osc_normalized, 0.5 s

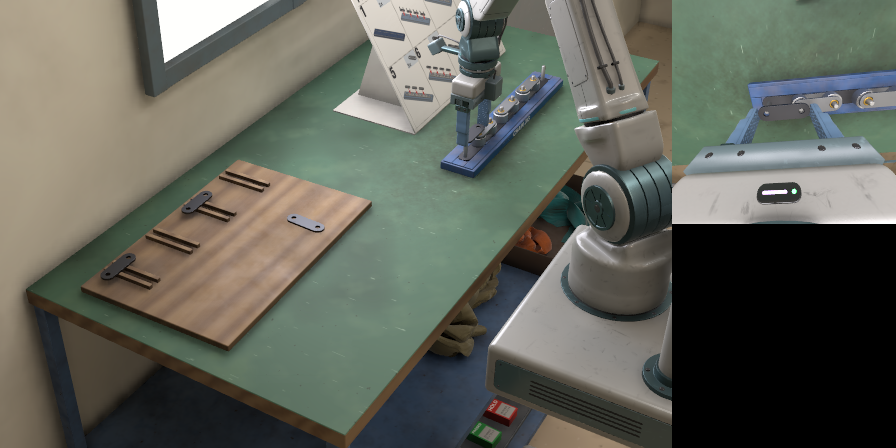R 446 -303 69, 0 0 -100, -1 -100 0, 74. Base. Camera -254 1257 1058, 44 -69 -58, -85 -53 -2

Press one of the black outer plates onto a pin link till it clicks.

[0.000, -0.001, -0.044, 0.000, 0.000, 0.000, -0.16, 0.000, 0.000, 0.000]
